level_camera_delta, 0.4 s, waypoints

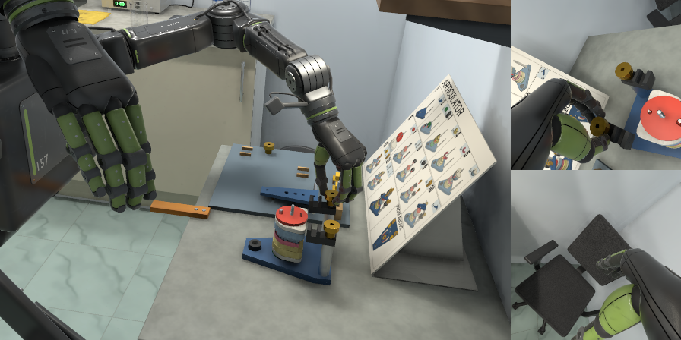R -128 266 457, 0 100 0, 73 0 -68, 96, tips 15 -12 123, 21 106 124, 4 106 125, -13 107 122, -28 104 102. L 179 521 844, 1 100 1, -68 0 73, 21, tips 16 -29 124, 24 -64 125, 6 -65 125, -10 -43 56, -22 -42 51. Base. Camera 645, 3 49 87, 100 -7 0

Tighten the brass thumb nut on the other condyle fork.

R500500500500500500500 L501500499499579501485t500487496i499506499m500505498r500500500l500500500 B500500500
